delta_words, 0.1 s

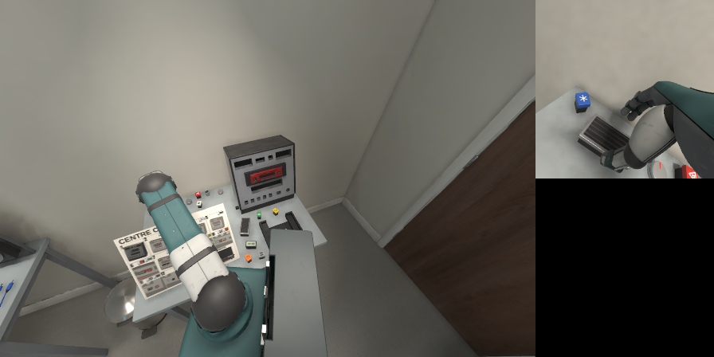R -600 818 635, -18 98 -10, -42 2 91, 63, tips 15 8 124, 21 85 125, 4 86 125. Base. Head -86 45. Camera 902, 0 70 71, 100 0 0

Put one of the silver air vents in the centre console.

R right 2 down 3 away 4 tipaway 1 open 1t500500500i500500500m500500500 B500500500 E501500
